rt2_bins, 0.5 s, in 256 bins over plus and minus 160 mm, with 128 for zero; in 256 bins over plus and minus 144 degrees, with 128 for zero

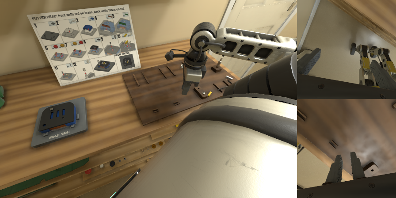R 241 -396 69, 0 1 -100, 60 -80 -1, 19. L 310 342 224, 0 0 -100, -7 -100 0, 110. Base. Head -44 51. Camera 95 -53 430, 46 -43 -78, -69 -72 0

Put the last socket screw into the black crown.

0 88 71 124 128 128 144 210 128 128 128 128 128 128 0 128 128 128 128 128
